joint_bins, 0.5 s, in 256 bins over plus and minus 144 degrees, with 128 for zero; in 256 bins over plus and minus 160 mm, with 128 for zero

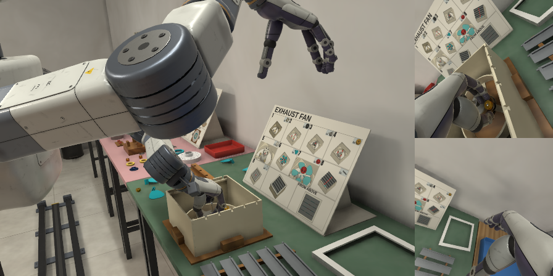R joints 100 29 -66 87 -114 98 -129, 622 -122 1260, 0 0 -100, 100 0 0, 96, tips 15 -12 123, 21 106 124, 4 106 125, -13 107 122, -28 104 102. L joints 57 24 -89 113 20 -109 101, 470 82 864, 1 14 -99, -92 -38 -7, 22, tips 15 -28 124, 23 -65 125, 6 -65 125, -10 -40 66, -21 -39 59. Torso joints 732. Base. Camera 353 -763 1346, 14 95 -29, 98 -17 -8

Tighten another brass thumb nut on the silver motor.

128 128 128 128 128 128 128 255 128 128 128 128 128 128 128 128 128 128 128 128 128 128 128 128 128 128 128 128 128 128 21 127 123 128 128 127 128 128 135 128 128 128 128 128 128 128 128 128 128 128
